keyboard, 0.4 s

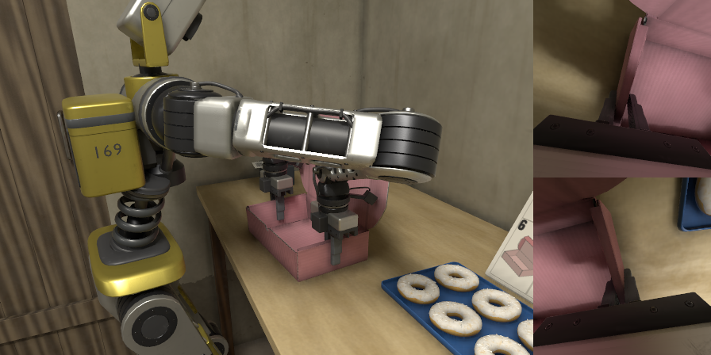R 126 444 735, 0 100 0, 43 0 -91, 9. L 10 442 979, 1 100 -2, 42 -2 -91, 20. Base. Camera 477, -2 32 95, 100 5 0

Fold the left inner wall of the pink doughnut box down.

R> x9 L> w1 x11
